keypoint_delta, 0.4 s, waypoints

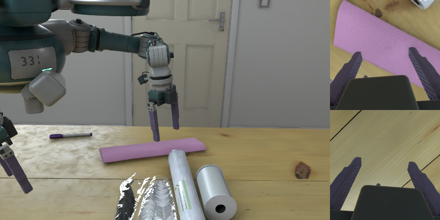R -308 380 614, 22 95 21, 70 0 -72, 80. L 14 388 907, 12 99 5, -65 11 -76, 80. Camera 452, 1 33 94, 100 -2 0

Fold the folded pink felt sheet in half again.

R499500499 L476512501444492532502513451
